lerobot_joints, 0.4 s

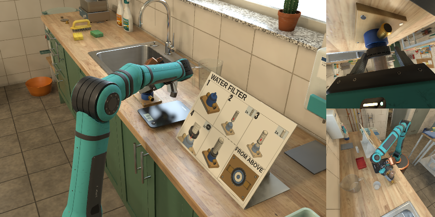R joints -26 12 94 55 84 -105, 604 472 66, -41 71 -57, -87 -50 0, 76. Base. Camera -93 -766 771, 47 73 -50, 84 -54 0
{"j1.pos": -26.3, "j2.pos": 11.6, "j3.pos": 94.2, "j4.pos": 55.4, "j5.pos": 83.7, "j6.pos": -105.1, "grip.pos": 69, "forward.pos": 0.0, "left.pos": 0.0, "turn_left.pos": 0.0}

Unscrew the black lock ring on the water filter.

{"j1.pos": -26.2, "j2.pos": 10.3, "j3.pos": 96.2, "j4.pos": 56.5, "j5.pos": 79.1, "j6.pos": -102.6, "grip.pos": 69, "forward.pos": 0.2, "left.pos": 0.1, "turn_left.pos": 0.0}
